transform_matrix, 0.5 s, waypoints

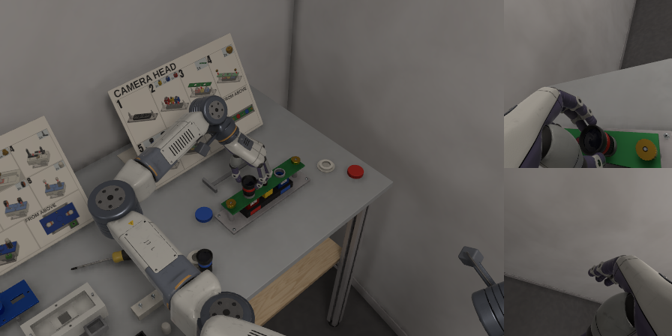R 519 42 274, 0 0 -100, 100 0 0, 96, tips 15 -12 123, 21 106 124, 4 106 125, -13 107 122, -28 104 102. L 252 664 116, 0 1 -100, -84 54 0, 35, tips 15 -20 124, 24 -70 125, 6 -70 125, -10 -43 56, -22 -42 51. Base. Camera -17 -206 1097, 21 67 -72, 95 -30 0
right matrix: 0.001 1.000 -0.001 0.519 1.000 -0.001 0.001 0.042 0.001 -0.001 -1.000 0.274; gripper: 0.096; thumb: 0.015 -0.012 0.123; index: 0.021 0.106 0.124; middle: 0.004 0.106 0.125; ring: -0.013 0.107 0.122; little: -0.028 0.104 0.102
left matrix: -0.540 -0.842 0.003 0.252 -0.842 0.540 0.005 0.664 -0.006 0.000 -1.000 0.116; gripper: 0.035; thumb: 0.015 -0.020 0.124; index: 0.024 -0.070 0.125; middle: 0.006 -0.070 0.125; ring: -0.010 -0.043 0.056; little: -0.022 -0.042 0.051
base: 0.000 0.000 0.000

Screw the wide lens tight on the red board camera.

right matrix: 0.001 1.000 -0.001 0.519 1.000 -0.001 0.000 0.042 0.000 -0.001 -1.000 0.274
left matrix: 0.283 -0.959 0.001 0.250 -0.959 -0.283 0.008 0.664 -0.007 -0.003 -1.000 0.115; gripper: 0.043; thumb: 0.015 -0.017 0.124; index: 0.024 -0.075 0.125; middle: 0.006 -0.075 0.125; ring: -0.010 -0.041 0.060; little: -0.021 -0.039 0.054
